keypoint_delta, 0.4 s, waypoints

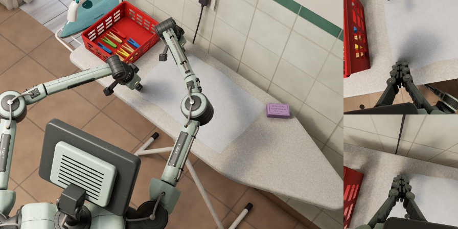R 137 1496 1251, 28 89 35, 77 0 -64, 0. L -20 1496 1074, 28 89 34, 77 0 -64, 0. Camera 2397, 6 84 54, 100 -7 0

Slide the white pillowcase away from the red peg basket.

R499499501497500502504500496 L500499501504500496497500502
